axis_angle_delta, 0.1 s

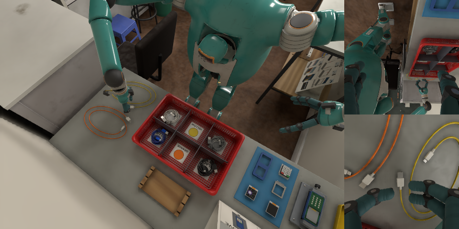R 464 -258 863, -8 -6 -99, -79 -60 10, 23, tips 0 -21 129, 12 20 130, -12 19 130. L 231 368 1041, 1 -64 -77, 100 0 1, 126, tips 0 75 146, 12 -74 146, -12 -73 147. Base. Camera 707 174 1620, -37 -26 -89, -56 83 -1

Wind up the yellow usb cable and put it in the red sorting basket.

right position: 0.0 0.0 -1.0; rotation: 0.47 -0.67 -0.58 1.7; gripper: 2.4; thumb: 0.0 0.0 0.0; index: 0.0 0.1 0.0; middle: 0.0 0.1 0.0
left position: 0.0 0.0 0.0; thumb: 0.0 0.0 0.0; index: 0.0 0.0 0.0; middle: 0.0 0.0 0.0
base: 0.0 0.0 0.0
